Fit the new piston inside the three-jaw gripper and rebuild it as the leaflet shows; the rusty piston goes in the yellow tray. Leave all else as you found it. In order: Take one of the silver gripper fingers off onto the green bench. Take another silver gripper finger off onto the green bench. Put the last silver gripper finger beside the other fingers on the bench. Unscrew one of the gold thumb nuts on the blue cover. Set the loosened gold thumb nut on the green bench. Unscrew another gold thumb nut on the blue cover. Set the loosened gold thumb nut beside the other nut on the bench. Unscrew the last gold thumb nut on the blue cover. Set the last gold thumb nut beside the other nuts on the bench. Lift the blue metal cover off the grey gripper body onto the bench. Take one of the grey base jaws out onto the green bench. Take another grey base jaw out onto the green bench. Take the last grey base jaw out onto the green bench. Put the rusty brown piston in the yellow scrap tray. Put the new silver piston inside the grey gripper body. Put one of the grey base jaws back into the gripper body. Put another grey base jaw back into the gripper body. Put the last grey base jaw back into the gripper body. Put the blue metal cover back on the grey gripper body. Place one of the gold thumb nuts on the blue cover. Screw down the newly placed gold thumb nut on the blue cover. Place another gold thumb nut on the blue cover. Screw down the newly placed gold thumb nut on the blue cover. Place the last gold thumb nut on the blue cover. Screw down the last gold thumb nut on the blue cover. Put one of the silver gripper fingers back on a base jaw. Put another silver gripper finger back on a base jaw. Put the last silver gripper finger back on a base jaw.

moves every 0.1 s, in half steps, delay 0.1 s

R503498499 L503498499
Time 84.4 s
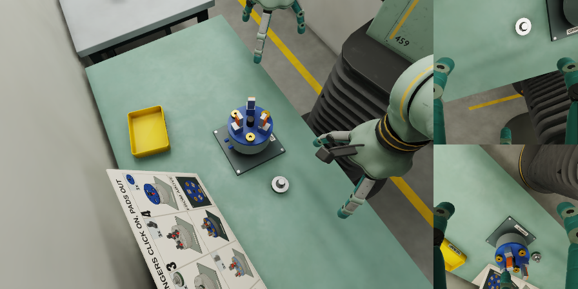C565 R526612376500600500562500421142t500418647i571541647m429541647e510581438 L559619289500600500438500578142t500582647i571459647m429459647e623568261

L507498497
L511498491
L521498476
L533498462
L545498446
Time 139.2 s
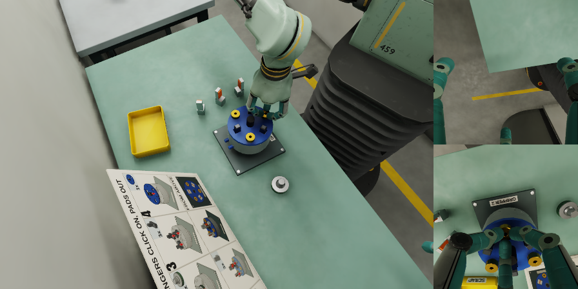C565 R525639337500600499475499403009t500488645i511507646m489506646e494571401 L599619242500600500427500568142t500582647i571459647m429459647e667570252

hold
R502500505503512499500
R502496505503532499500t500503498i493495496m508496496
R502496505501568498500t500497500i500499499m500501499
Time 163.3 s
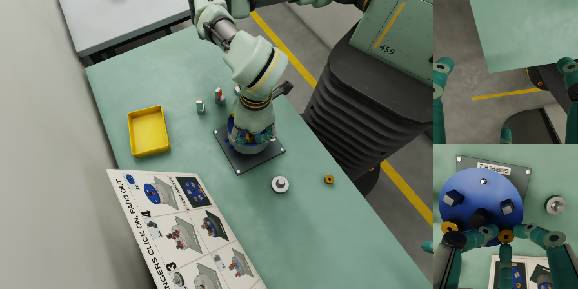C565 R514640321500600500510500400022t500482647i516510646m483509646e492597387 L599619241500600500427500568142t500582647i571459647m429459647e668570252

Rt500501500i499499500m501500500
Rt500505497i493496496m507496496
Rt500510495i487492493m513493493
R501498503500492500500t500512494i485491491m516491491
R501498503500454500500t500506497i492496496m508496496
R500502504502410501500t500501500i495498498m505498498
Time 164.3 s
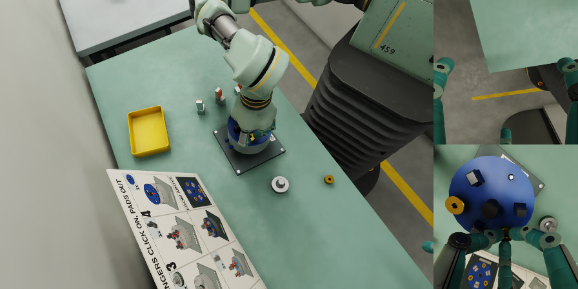C565 R514640321500600500568500427010t500489644i512507645m487506645e492592388 L599619241500600500427500568142t500582647i571459647m429459647e668570252

R500502504500344500500m511495494
R501502503500344500500t500505497i489494494m512494493
R501502503500344500500t500506497i488493493m513494493
R501502503500346500500
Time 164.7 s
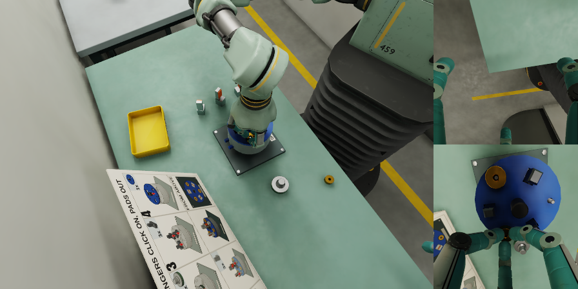C565 R514640321500600500600500501010t500489644i512507645m487506645e493587388 L599619241500600500427500568142t500582647i571459647m429459647e667570252

R501502503500346500500
R501502503500346500500
R501502503500344500500
R501502503500344500500
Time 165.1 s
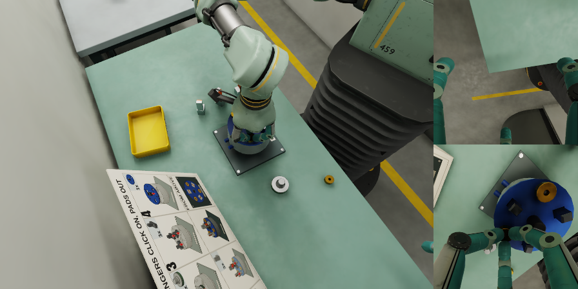C565 R514640321500600500575500567010t500489644i512506645m487506645e493583389 L599619242500600500427500568142t500582647i571459647m429459647e667570252

R501502503500344500500
R501502503500344500500
R501502503500344500500
R501502503500344500500
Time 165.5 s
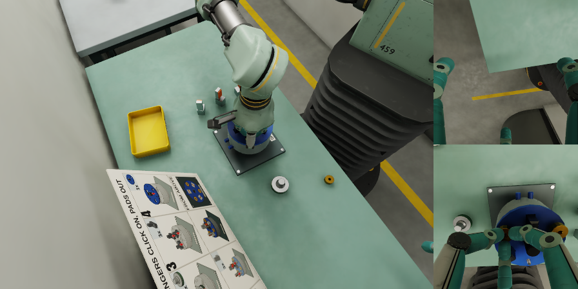C565 R514640321500600500501500600010t500489644i512506645m487506645e494579389 L599619242500600500427500568142t500582647i571459647m429459647e667570252

R501502503500344500500
R500502504500344500500
R500502504500346500500
R502502505500346500500
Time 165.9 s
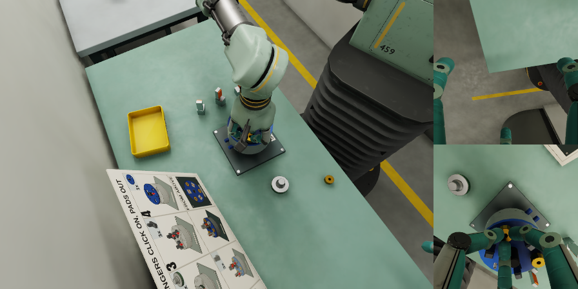C565 R514640321500600500427500568010t500489644i512506645m487506645e495576389 L599619242500600500427500568142t500582647i571459647m429459647e668570252

R502502505500346500500
R502502505500344500500
R500502504500344500500
R500502504500344500500
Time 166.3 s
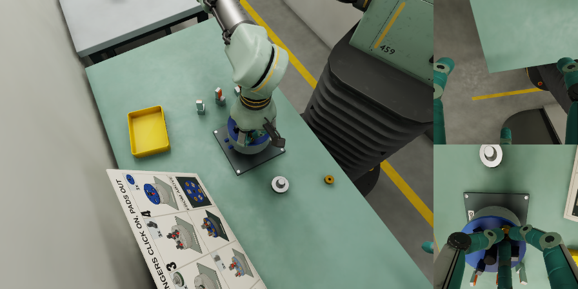C565 R514640321500600500400500493010t500489644i512506645m487506645e496574390 L599619241500600500427500568142t500582647i571459647m429459647e668570252

R500502504502344501500
R500502504502352501500
R500502504500390500500
R500502504500436500500
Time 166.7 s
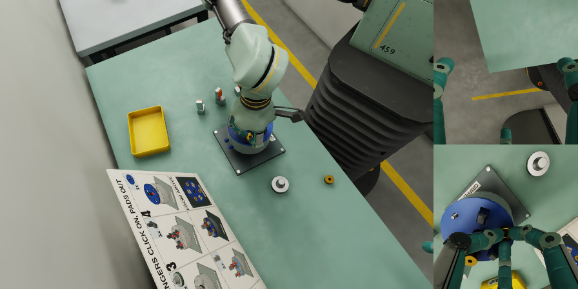C565 R514640321500600500438500422010t500489644i512506645m487506645e497571389 L599619241500600500427500568142t500582647i571459647m429459647e668570252

hold
hold
hold
hold
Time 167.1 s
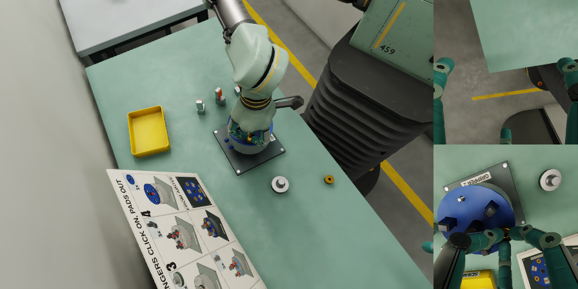C565 R514640321500600500461500408010t500489644i512506645m487506645e497571389 L599619241500600500427500568142t500582647i571459647m429459647e668570252

hold
R500500504t500502498i493496495m509497495
R500496504t500494501i501501499m500502499
R500494504t500492502i505503501m496504501
R500490504t500491503i506504502m495504502
R500490504500506500500
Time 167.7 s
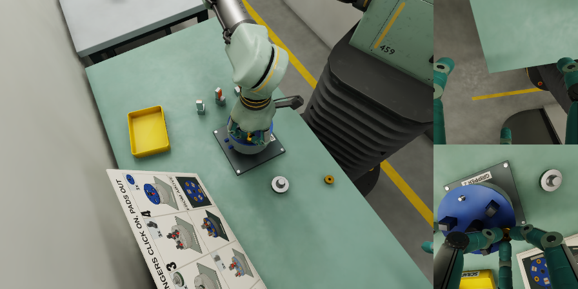C565 R514640321500600500461500408014t500485644i513507644m487507644e497571389 L599619241500600500427500568142t500582647i571459647m429459647e668570252

R501492503500544500500i502502501
R501496503500590500500
R501498503500626500500
R501498503500644500500
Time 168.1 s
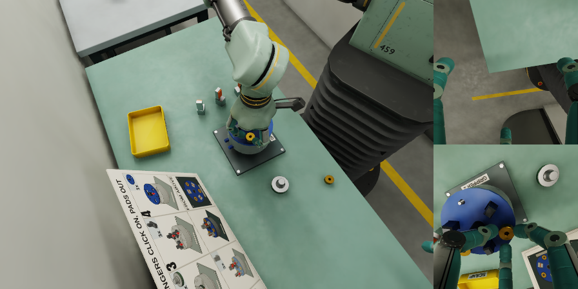C565 R514639322500600500446500416025t500480646i518510646m483510646e497570390 L599619242500600500427500568142t500582647i571459647m429459647e668570252

R501496503500648500500
R499496502500650500500
R499498502500652500500
R501498503500652500500
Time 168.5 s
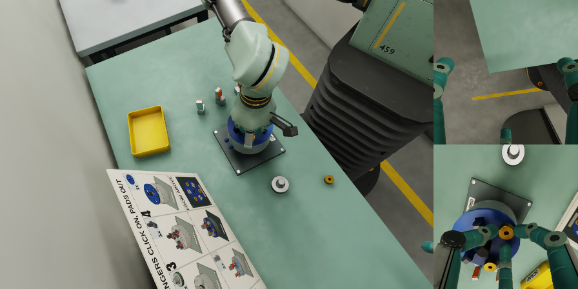C565 R514638322500600500402500478025t500480646i517510646m483510646e496572390 L599619242500600500427500568142t500582647i571459647m429459647e668570252

R501498503500652500500
R501498503499652502500
R501498503500652500500
R501498503500652500500
